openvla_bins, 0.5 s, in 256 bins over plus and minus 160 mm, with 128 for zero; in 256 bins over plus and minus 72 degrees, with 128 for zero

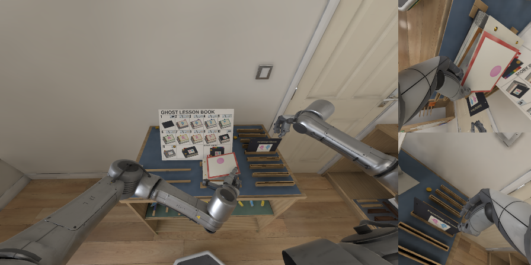R 435 4 725, 0 75 66, -2 -66 75, 18, tips 16 34 134, 25 68 135, 6 68 135, -12 69 131. L 175 185 637, 50 -61 62, -11 -75 -65, 0, tips 17 -42 134, 25 -59 135, 6 -57 135, -11 -46 60. Base. Head -12 41. Camera 1461, 0 -75 -66

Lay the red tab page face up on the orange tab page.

128 128 128 128 128 128 45 128 128 128 128 128 128 128 128 128 128 128 128 127 130 130 129 129 127 0 127 128 128 128 128 128 128 128 128 128 128 128 128 128 128 128 128
